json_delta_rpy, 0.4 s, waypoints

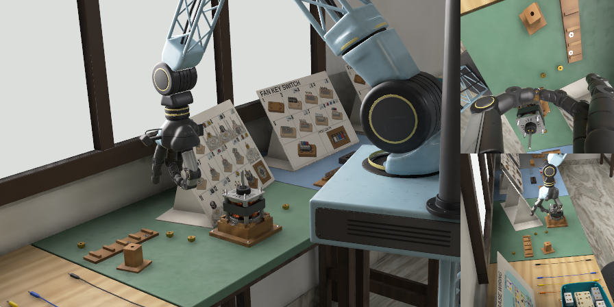R 634 -137 968, 0 0 -100, 82 -57 1, 6, tips 0 -16 158, 30 100 174, 0 13 160, -30 101 174. Base. Camera -184 1257 1524, 42 -86 -29, -90 -42 -6

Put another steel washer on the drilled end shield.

{"arm": {"position": {"x": -81.0, "y": -57.3, "z": 38.5}, "rotation": {"roll": 0.4, "pitch": 0.6, "yaw": -10.8}, "grip": 0.00, "thumb": {"thumb_x": 0.0, "thumb_y": 2.9, "thumb_z": -1.5}, "index": {"index_x": 0.0, "index_y": -0.1, "index_z": 0.1}, "middle": {"middle_x": 0.0, "middle_y": -4.7, "middle_z": -2.2}, "ring": {"ring_x": 0.0, "ring_y": -0.1, "ring_z": 0.1}}, "base": {"forward": 0.2, "left": 0.0, "turn_left": 0.0}}
